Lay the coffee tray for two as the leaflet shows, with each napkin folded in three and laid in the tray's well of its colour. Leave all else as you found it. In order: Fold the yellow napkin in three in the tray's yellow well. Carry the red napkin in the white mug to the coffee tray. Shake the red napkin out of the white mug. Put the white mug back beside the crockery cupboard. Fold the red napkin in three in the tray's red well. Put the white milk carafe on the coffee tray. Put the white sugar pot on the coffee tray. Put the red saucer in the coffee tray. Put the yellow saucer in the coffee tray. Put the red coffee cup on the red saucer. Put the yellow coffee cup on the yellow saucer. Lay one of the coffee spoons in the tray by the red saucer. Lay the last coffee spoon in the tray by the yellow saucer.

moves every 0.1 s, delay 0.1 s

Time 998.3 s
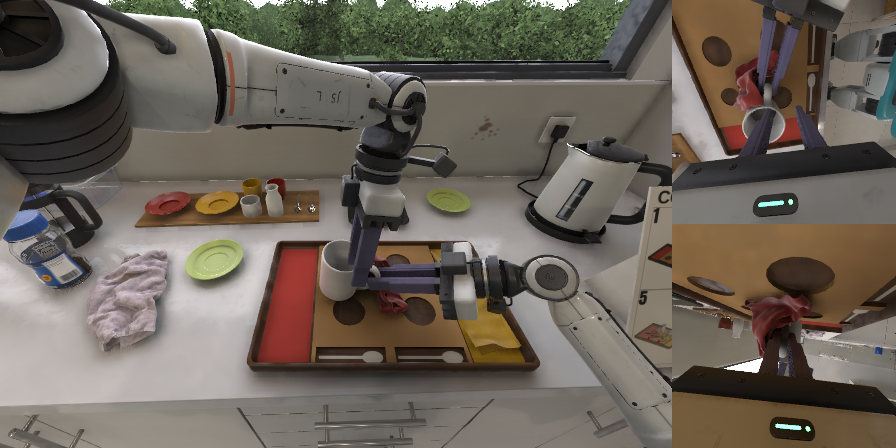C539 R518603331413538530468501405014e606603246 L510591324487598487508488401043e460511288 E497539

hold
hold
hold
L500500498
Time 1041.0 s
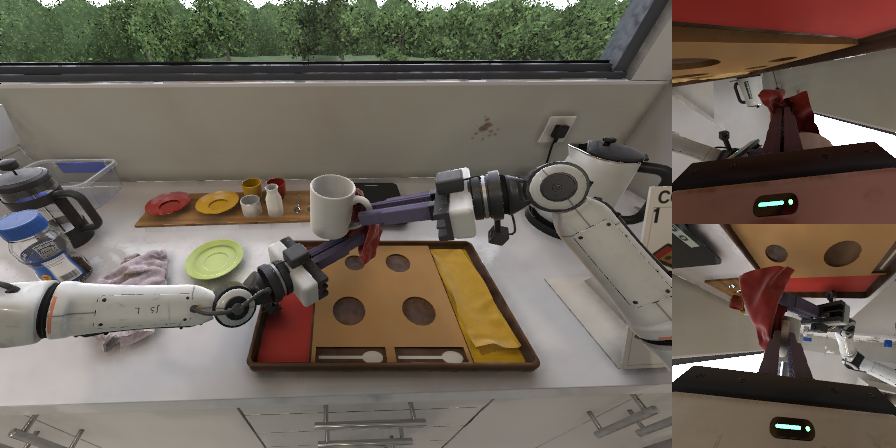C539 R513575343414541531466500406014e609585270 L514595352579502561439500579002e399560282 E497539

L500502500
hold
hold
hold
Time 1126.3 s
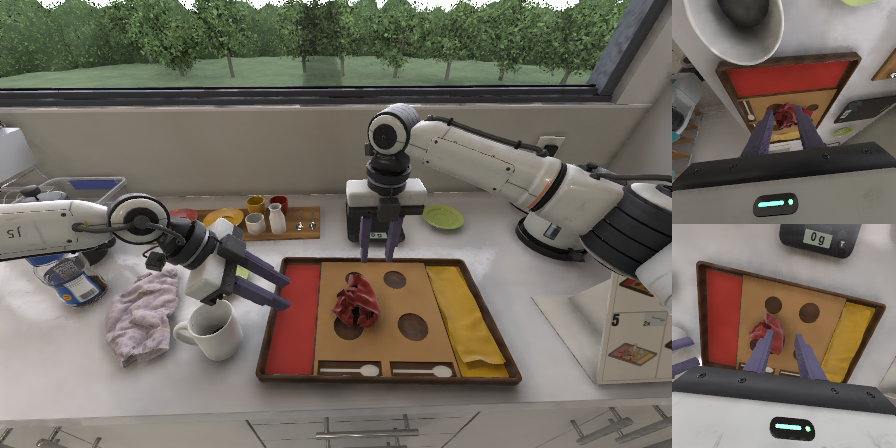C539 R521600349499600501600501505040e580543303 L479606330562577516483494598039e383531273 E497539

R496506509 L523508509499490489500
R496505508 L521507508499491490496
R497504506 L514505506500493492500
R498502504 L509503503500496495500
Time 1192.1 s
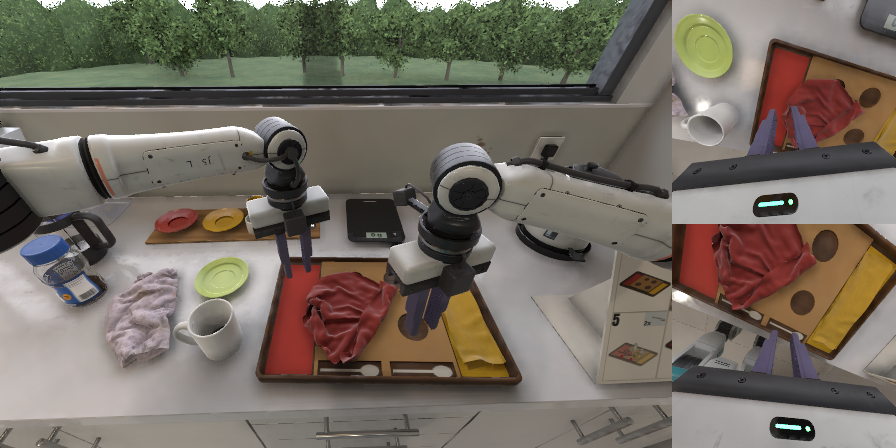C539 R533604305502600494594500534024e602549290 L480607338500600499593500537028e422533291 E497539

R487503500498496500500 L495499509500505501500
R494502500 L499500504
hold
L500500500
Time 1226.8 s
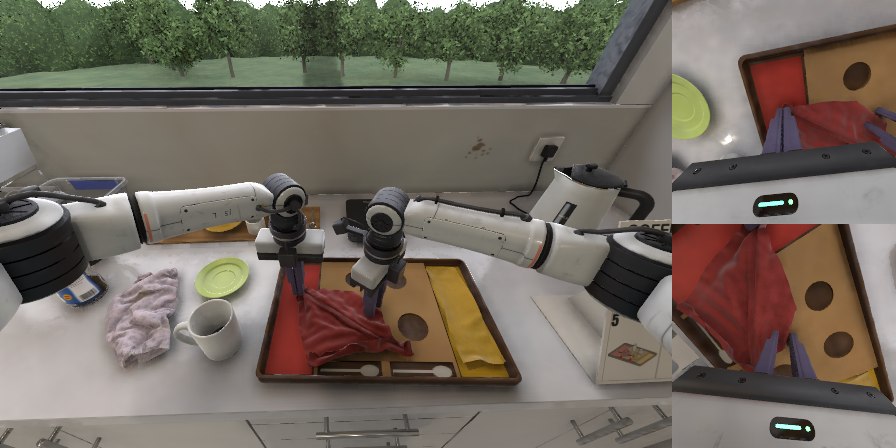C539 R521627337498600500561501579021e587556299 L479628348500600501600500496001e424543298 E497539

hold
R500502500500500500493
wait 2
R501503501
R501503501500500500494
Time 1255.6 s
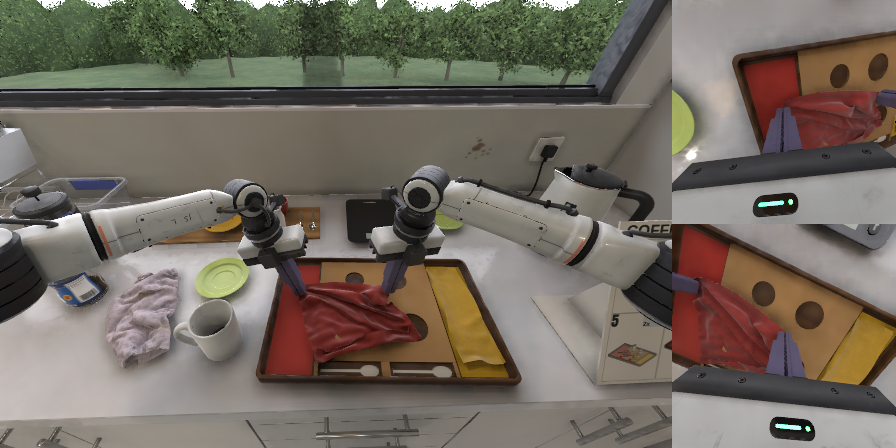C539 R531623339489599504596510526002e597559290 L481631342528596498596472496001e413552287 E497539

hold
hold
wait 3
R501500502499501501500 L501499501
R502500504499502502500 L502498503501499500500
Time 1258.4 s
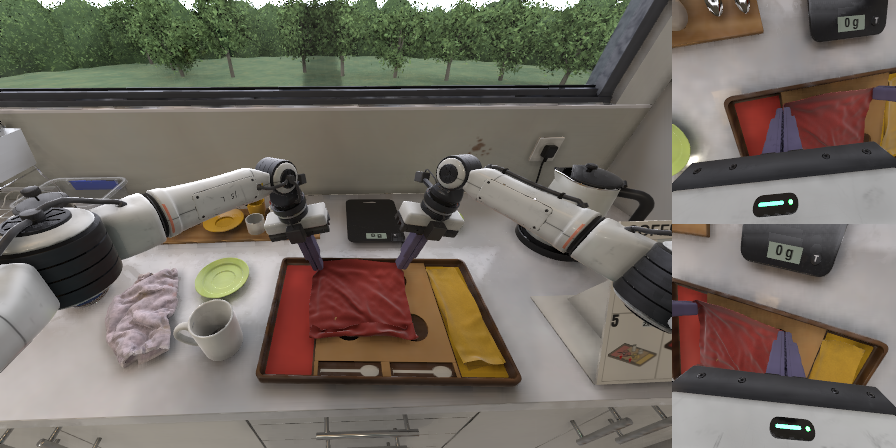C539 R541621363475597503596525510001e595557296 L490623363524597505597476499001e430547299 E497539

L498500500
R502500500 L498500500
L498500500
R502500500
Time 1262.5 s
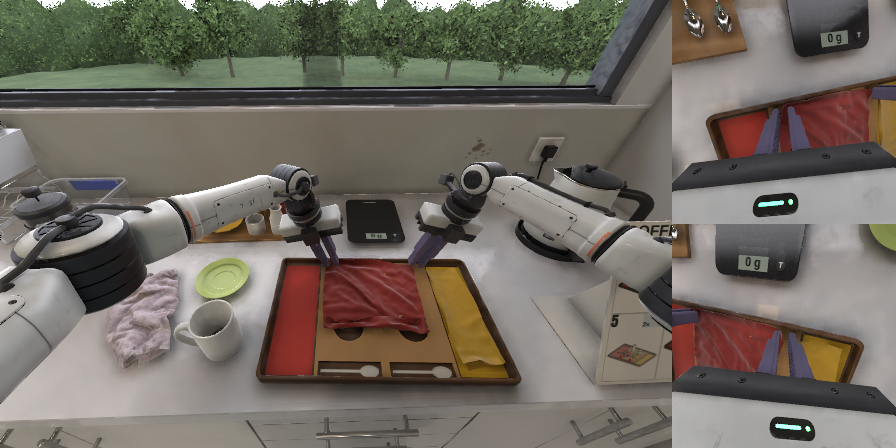C539 R552625367472595509596528502016e601560292 L498627367526595514596474496015e433551298 E497539

R487492499497500494540 L504490473509498507532
R483495499496500494529 L506495468511498507500
R481496500496500494528 L508497467511498507525
R478498500496500493500 L510498468510498507500
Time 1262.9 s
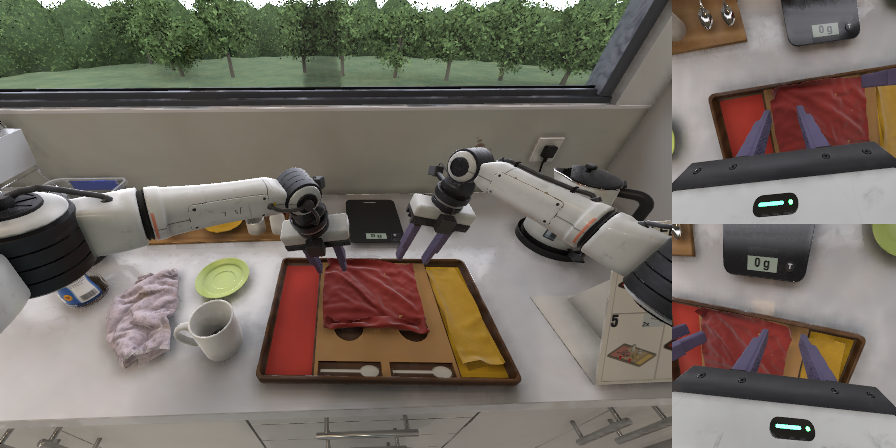C539 R546620358480598505598520499068e591556289 L499622347517594528599484494058e423542290 E497539

R475501499496500492524 L512499471508498507520
R471503499496500492500 L514502476506498507500
R469505499497500492526 L516505480504497506516
R469508499498500492500 L516507484502497505500
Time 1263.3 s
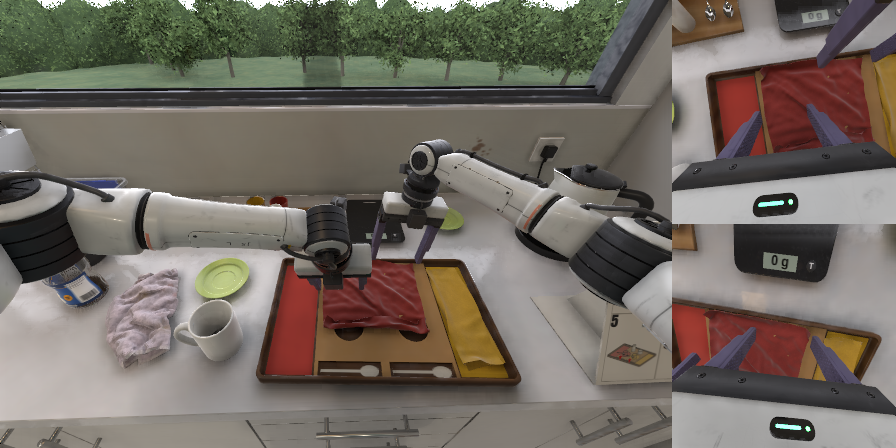C539 R534621358491600499600509498112e575554295 L504622336506591540600495496094e431539291 E497539

R473510499498500493500 L514509487502498505500
R482511500499500496500 L510511492
R491512500 L506511496500500501500
R497511500500500500500 L503510499
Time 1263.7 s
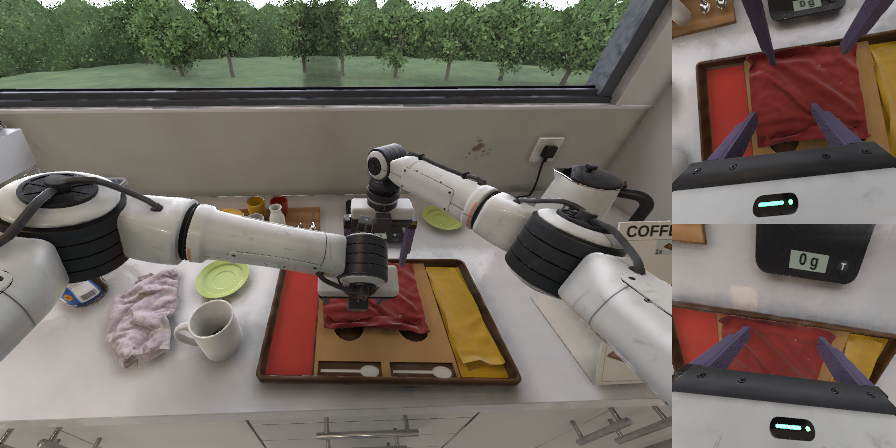C539 R525627366500600496600500499125e563556304 L511627339500590543600500500100e441542299 E497539

R499507501 L502507500
hold
R500501500
hold
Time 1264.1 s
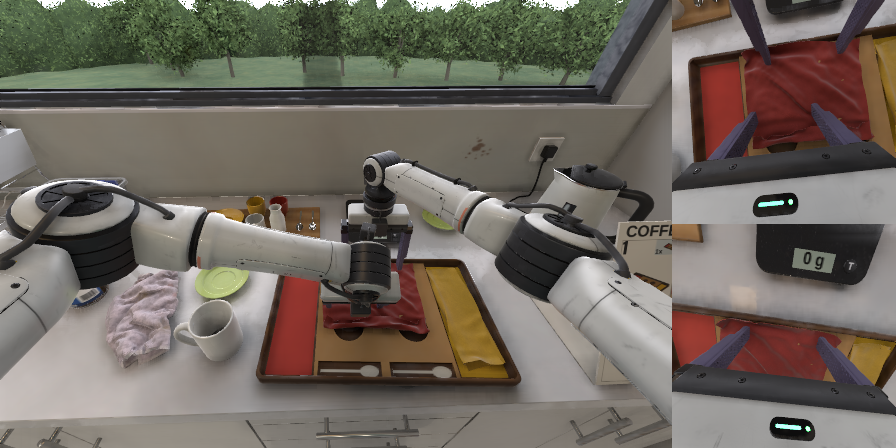C539 R524629366499600496600500499125e562557304 L511629339499591542600501500100e441544299 E497539

hold
hold
R499502500
R500504500
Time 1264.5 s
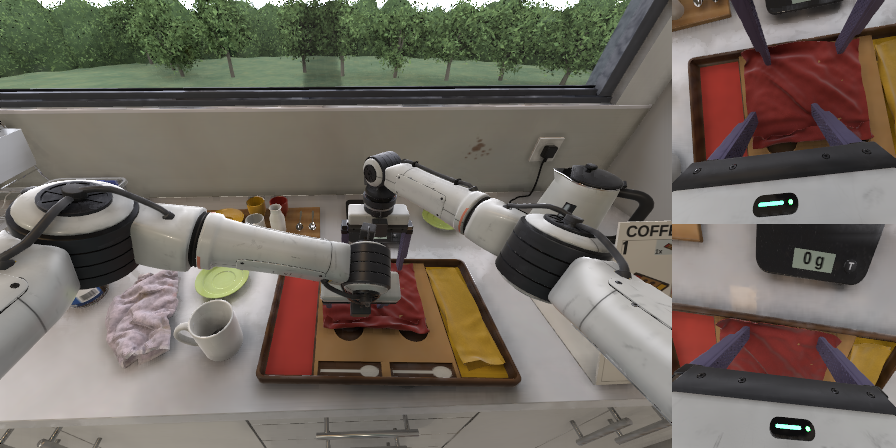C539 R524630366499600496600501499125e562557304 L511629339500591542600501500100e441544299 E497539

R500504499
R500504500
R500504500
R500504500
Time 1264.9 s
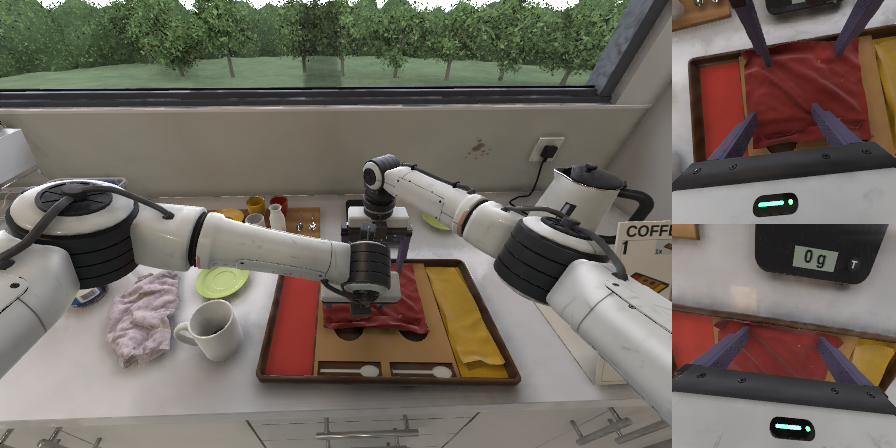C539 R523630358499600496600501498125e560556295 L510628331500591542600501499100e439542292 E497539

R500505500
hold
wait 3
L500501501
L500502501
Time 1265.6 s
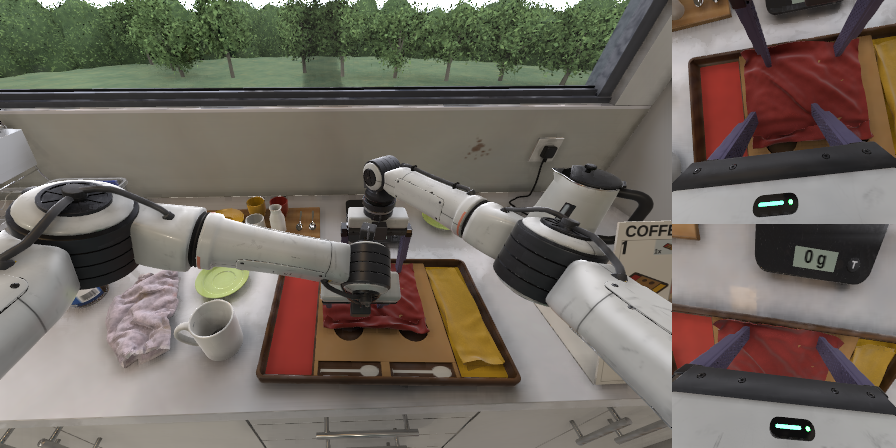C539 R523630358499600496600501498125e560556296 L510628331500591542600501499100e439542292 E497539

L500503500
L500503500
L500503501
L500503501
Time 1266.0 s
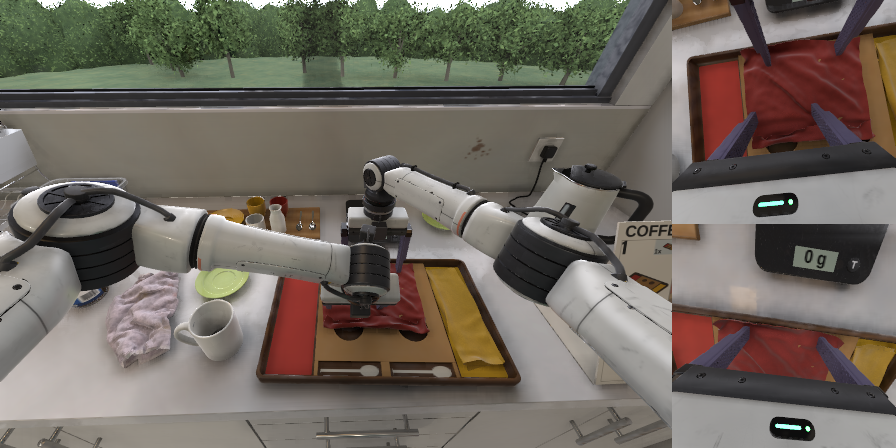C539 R523630358499600496600501498125e560556296 L510629331500591542600500499100e440543292 E497539

L500503500
L500503500
hold
L500501501
hold
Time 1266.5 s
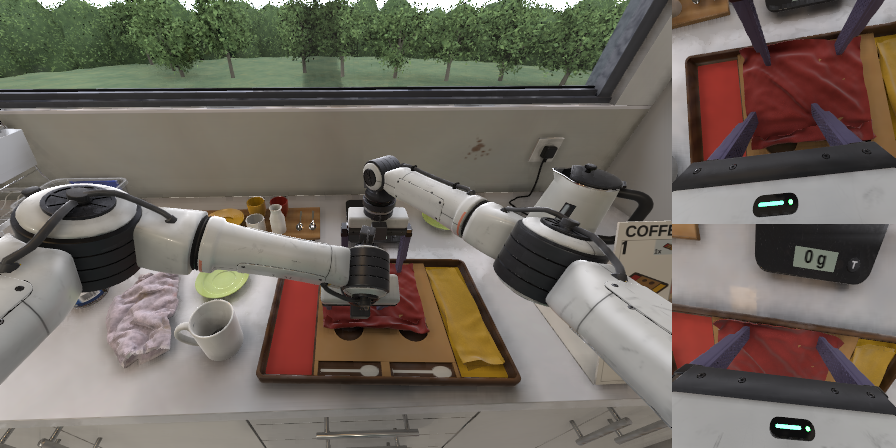C539 R523630358499600496600501498125e560557296 L510630331500591542600500499100e440543292 E497539

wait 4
L500500500
L500500498
L500500496
L499499495
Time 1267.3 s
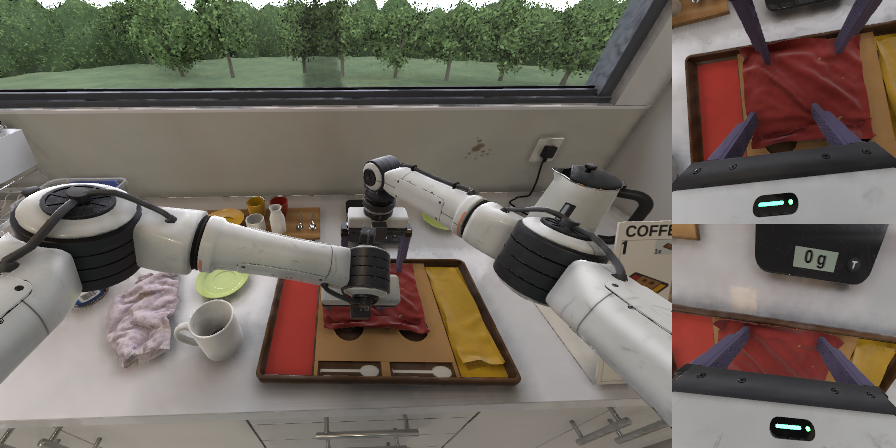C539 R523630358499600496600501498125e560556296 L510629330500591542600500499100e440543292 E497539

L499500495
L500500495
L500501495
L500501495
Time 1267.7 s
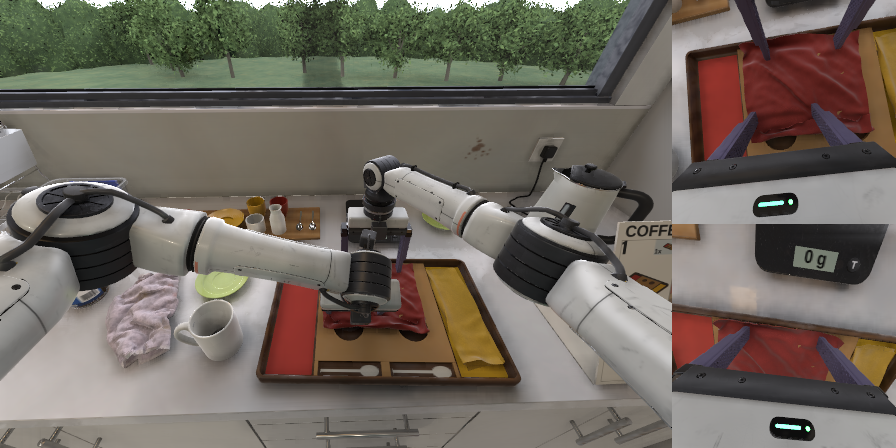C539 R523630358499600496600501498125e560556296 L510629328500591543600500499100e439543292 E497539

L500501495
L500500495
L500500495
L500500495
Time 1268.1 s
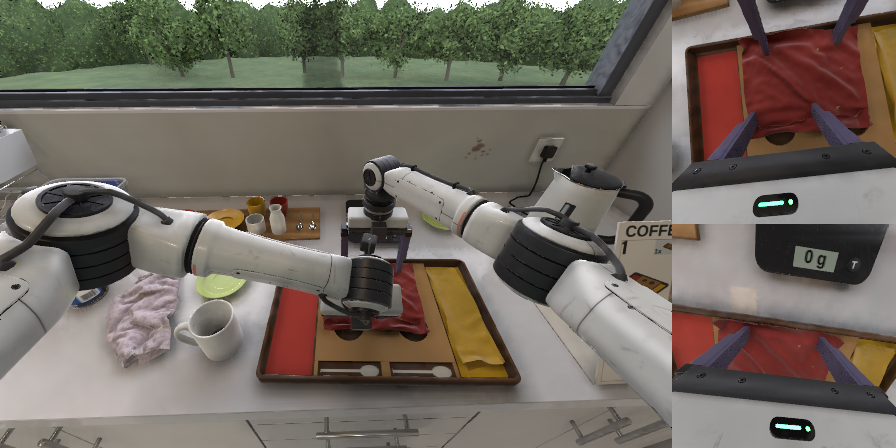C539 R523630358499600496600501498125e560556296 L510629325500591542600501499100e439543292 E497539

L500500495
L500501495
L499501495
L500501495
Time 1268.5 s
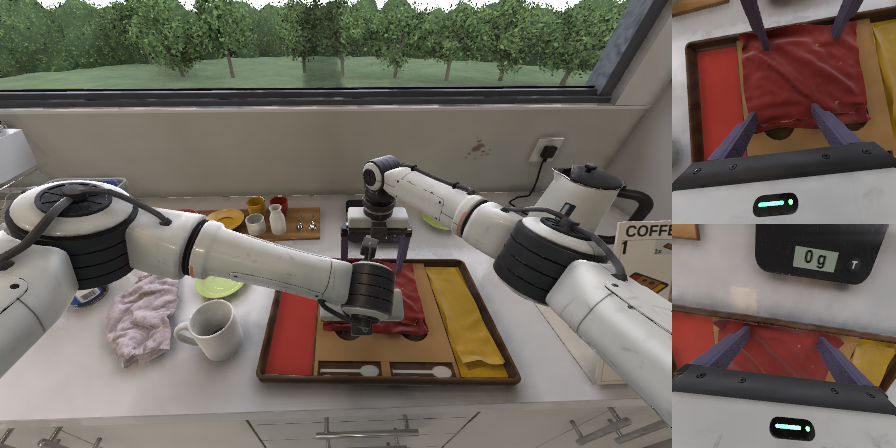C539 R523630358499600496600501498125e560556296 L510629322500591542600500499100e439542292 E497539

L500500495
L500500495
L500500495
L500501495
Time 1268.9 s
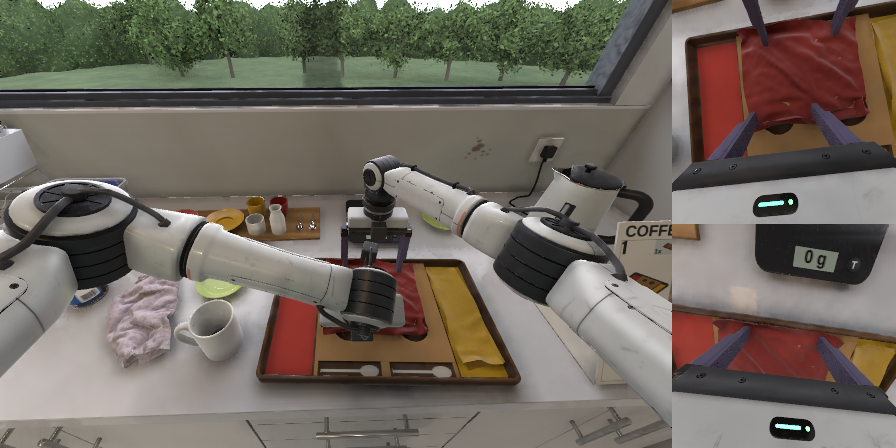C539 R523630358499600496600501498125e560556296 L510629320500591542600501499100e439542292 E497539

L500501497
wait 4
L500501501
hold
L500501501
hold
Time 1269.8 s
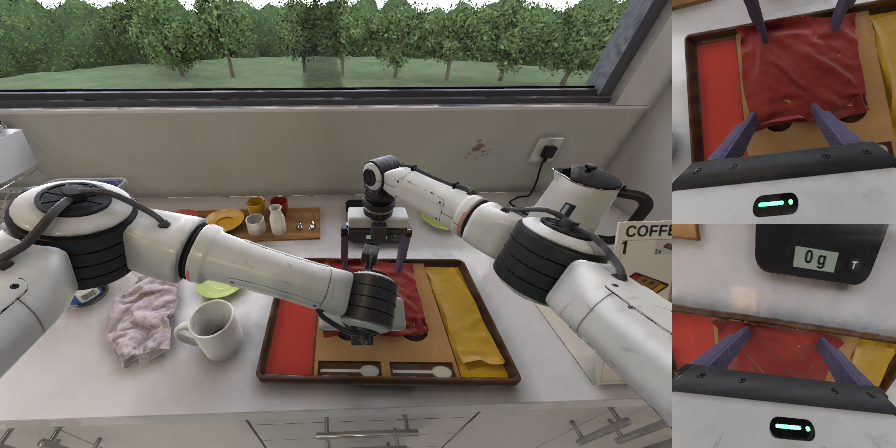C539 R523630358499600496600501498125e560556296 L510629319500591542600501499100e439542292 E497539

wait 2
L500500498
L500500496
L500501495
L500501495
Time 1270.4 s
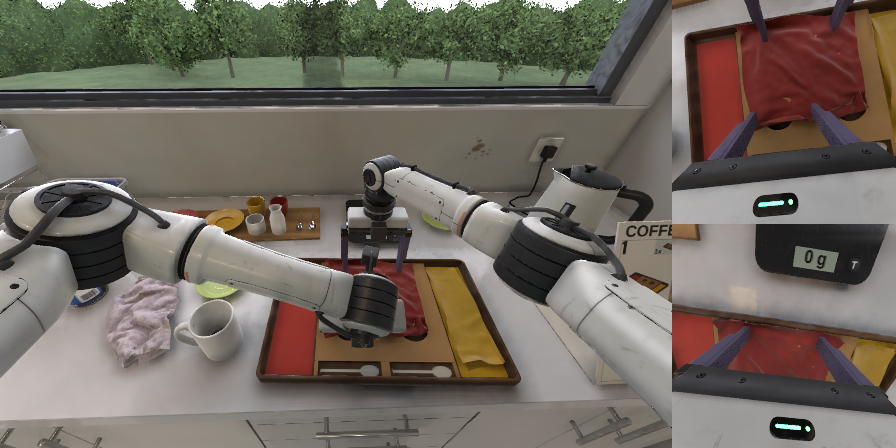C539 R523630358499600496600501498125e560556296 L510629318500591543600500499100e439542292 E497539

L500501494
L500500495
L500500495
L500500495
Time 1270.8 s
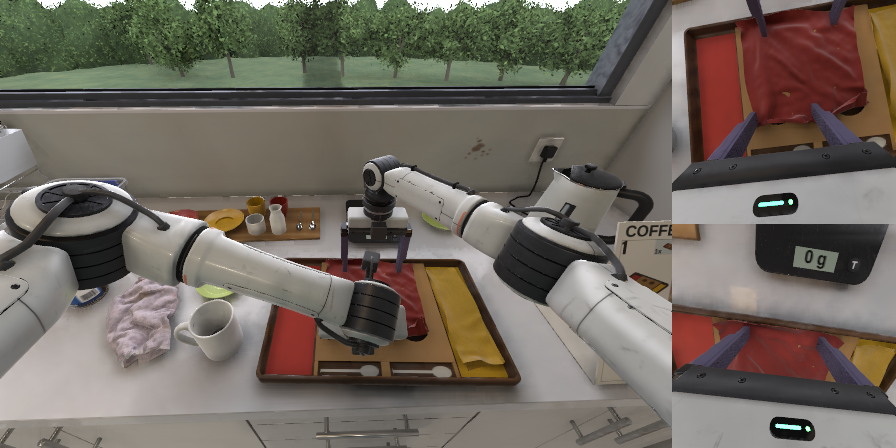C539 R523630358499600496600501498125e560556296 L510629315500591542600501499100e439542292 E497539

L500501495
L500501495
L500501495
L500500495
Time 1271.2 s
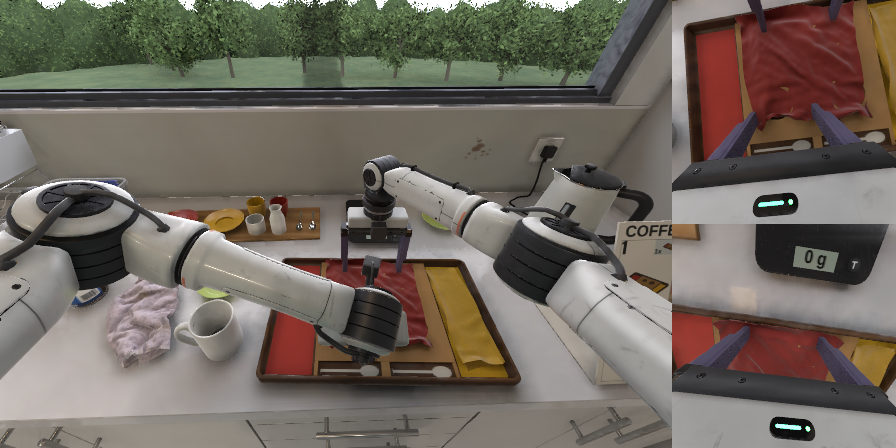C539 R523630358499600496600501498125e560556296 L510629313500591542600500499100e439542292 E497539

L500500495
L500500495
L500500495
L500501495
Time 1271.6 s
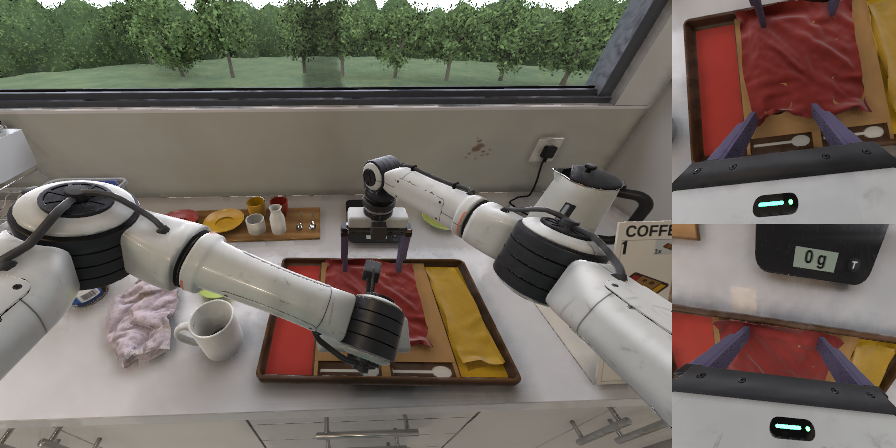C539 R523630358499600496600501498125e560556296 L510629310500591542600500499100e440542292 E497539

L500501495
L500501495
L500500495499500499500
L500500494
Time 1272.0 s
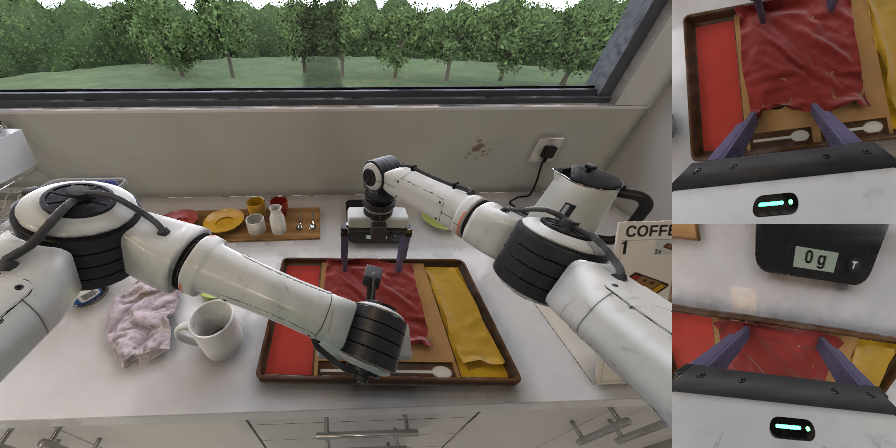C539 R523630358499600496600501498125e560556296 L510629308500591542600500499100e440543292 E497539

L500500494
L500501495
L500501496
L500501497
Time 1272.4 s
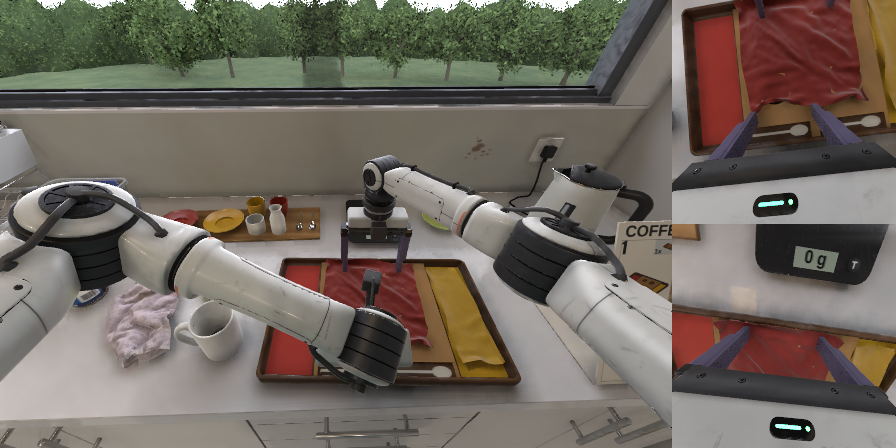C539 R523630358499600496600501498125e560556296 L510629305501591542600500499100e440543292 E497539

hold
hold
hold
L501495501
L503490501500500501500
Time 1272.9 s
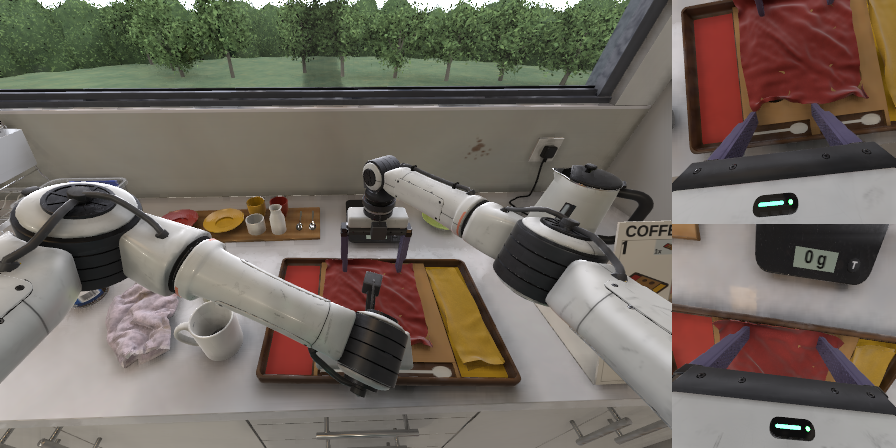C539 R523630358499600496600501498125e560556296 L510629305501591542600500499100e440542292 E497539

L508484504
L513482508
L519487515
L524494521500500500506
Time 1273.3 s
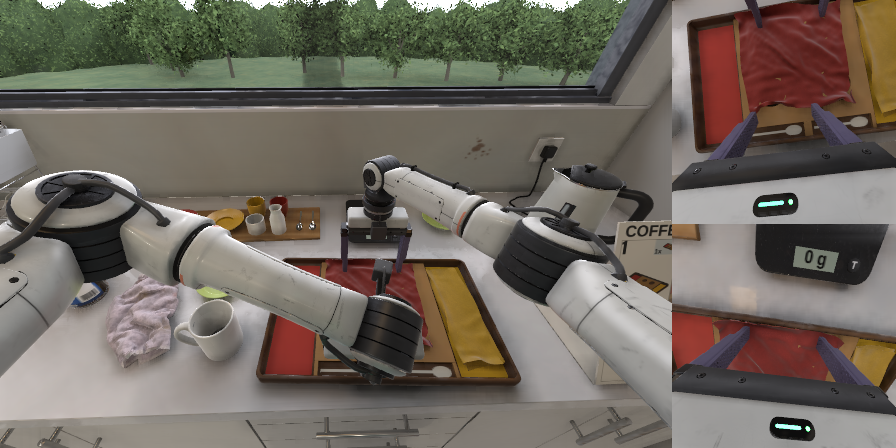C539 R523630358499600496600501498125e560556296 L514622307500591542600501499100e444539292 E497539

L528498524
L529499524500500500510
L527499523
L524499521
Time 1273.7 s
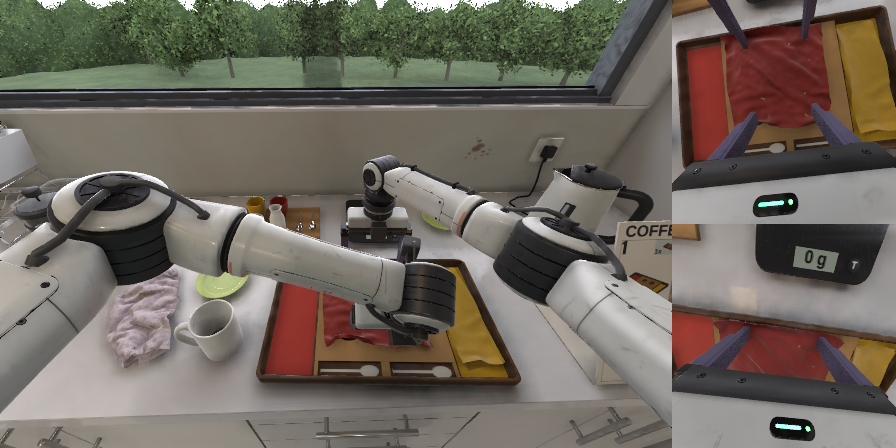C539 R523630358499600496600501498125e560556296 L526621317499591541600501499106e455540290 E497539

L518500516
L511501510
L505500505
hold
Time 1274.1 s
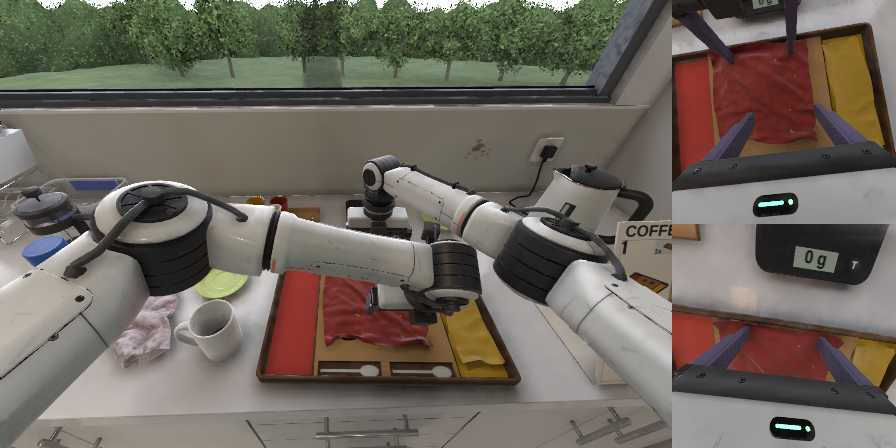C539 R523630358499600496600501498125e560556296 L533621323499591541600501499110e460541289 E497539

hold
hold
L500501501500500500504
L498503500
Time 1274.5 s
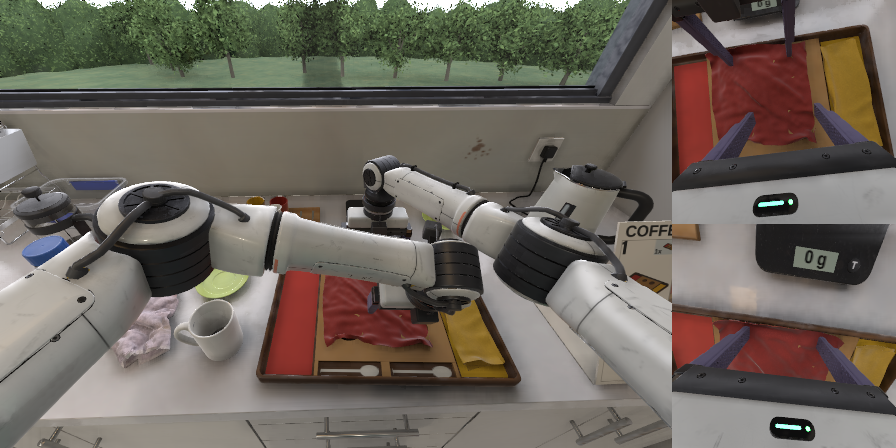C539 R523630358499600496600501498125e560556296 L533621323500591542600501499110e460541289 E497539

L497504499500500500508
L496505499
L496505499
L497504499
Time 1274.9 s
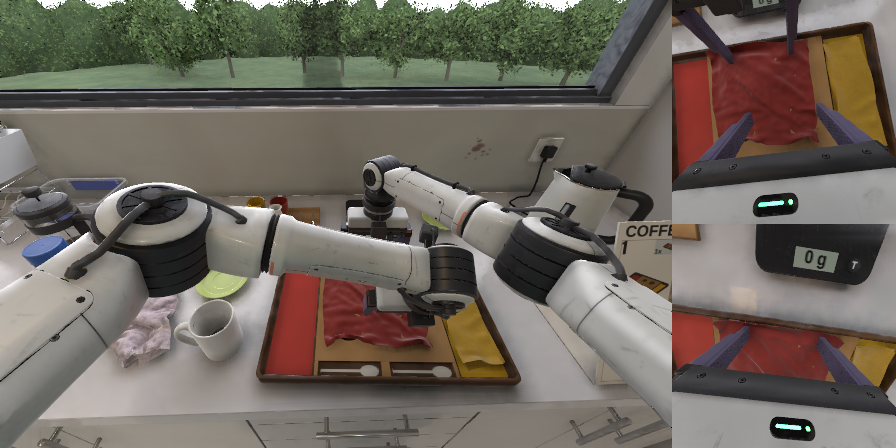C539 R523630358499600496600501498125e560556296 L531623322500591542600501499118e459542290 E497539

L497504499
L496505499
L496505499
L497504498500500500508
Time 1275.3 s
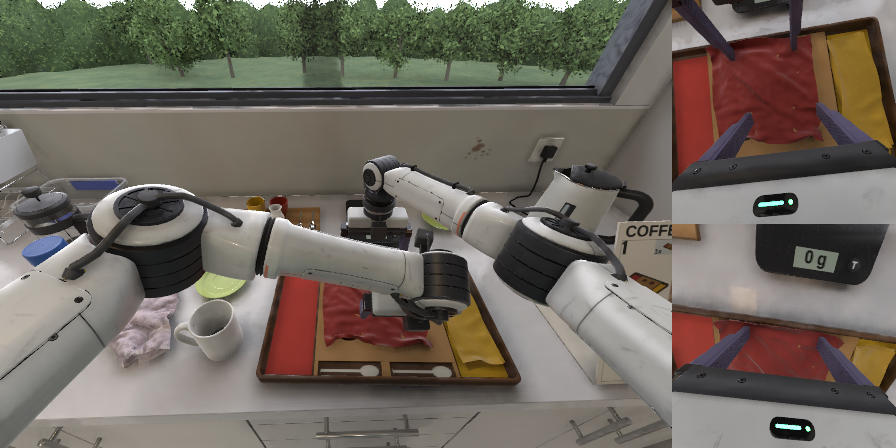C539 R523630358499600496600501498125e560556296 L530624322500591542600501499118e458542290 E497539

L497504498
L497505499
L497505499
L497505498500500499500
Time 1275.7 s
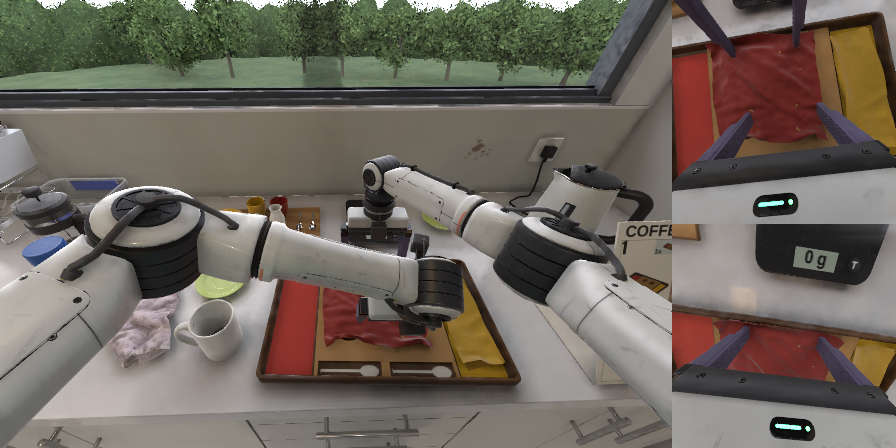C539 R523630358499600496600501498125e560556296 L529626321500591542600501499126e456543290 E497539

L496504498
L497504498
L498504498
L499505497
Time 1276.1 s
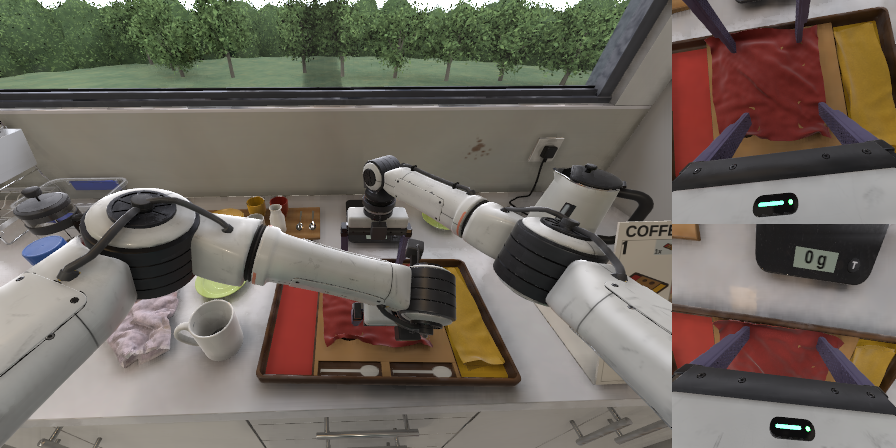C539 R523630358499600496600501498125e560556296 L527628320501591542600500499126e455544290 E497539

L499505497
L500504497
L500503497
L500502497
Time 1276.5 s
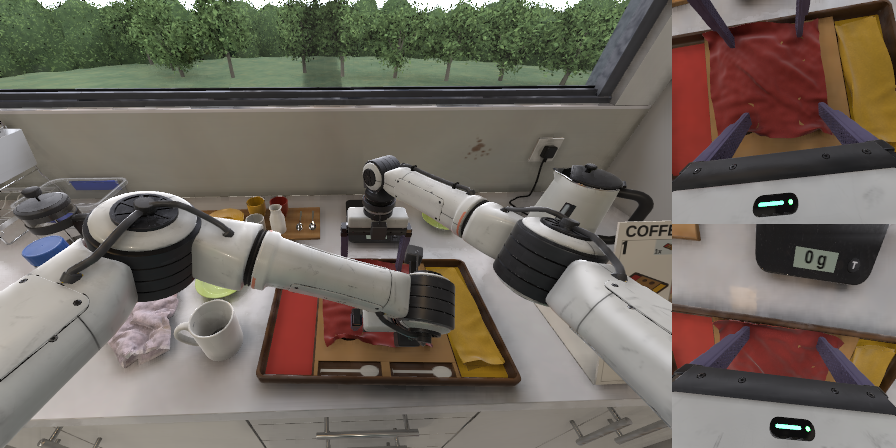C539 R523630358499600496600501498125e560556296 L527629318501591542600500499126e455545290 E497539

L500501496
L500501495
L500501495
L500500495
